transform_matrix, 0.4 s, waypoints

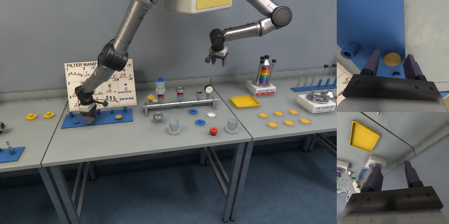R -10 -209 280, 9 -41 -91, 98 21 0, 53. L 356 487 33, 0 0 -100, -58 82 0, 58. Base. Camera -734 921 732, 61 -59 -52, -70 -71 -1
right matrix: -0.189 0.978 0.089 -0.010 0.887 0.209 -0.413 -0.209 -0.422 0.000 -0.907 0.280; gripper: 0.053
left matrix: -0.816 -0.579 -0.003 0.356 -0.579 0.816 0.001 0.487 0.002 0.003 -1.000 0.033; gripper: 0.058
base: 0.000 0.000 0.000

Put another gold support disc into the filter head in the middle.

left matrix: -0.816 -0.579 -0.003 0.359 -0.579 0.816 0.002 0.489 0.001 0.003 -1.000 0.033; gripper: 0.018
